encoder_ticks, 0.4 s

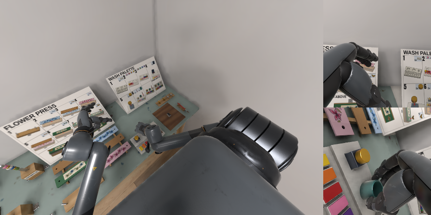R joints 1 46 -57 114 -19 -58 43, 431 -164 852, 18 -34 -92, 89 45 1, 32, tips 17 21 123, 26 70 125, 6 70 124, -14 42 56. L joints 2 16 -39 117 -19 -44 82, 549 -7 1073, 42 -64 -65, -91 -29 -30, 96, tips 17 13 122, 29 -106 123, 6 -107 125, -18 -107 121. Torso joints 787. Base. Camera 109 -47 1534, 48 -38 -79, -62 -78 0
2059,2577,1395,3346,1833,1387,2542,32,17,21,123,26,70,125,6,70,124,-14,42,56,2069,2234,1601,3381,1827,1548,2985,96,17,13,122,29,-106,123,6,-107,125,-18,-107,121,787,0,0,2048

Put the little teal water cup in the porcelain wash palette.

2059,2575,1394,3342,1830,1391,2543,34,17,20,123,26,71,125,6,71,124,-13,42,56,2069,2234,1601,3381,1827,1548,2985,96,17,13,122,29,-106,124,6,-107,125,-18,-107,121,787,0,0,2048
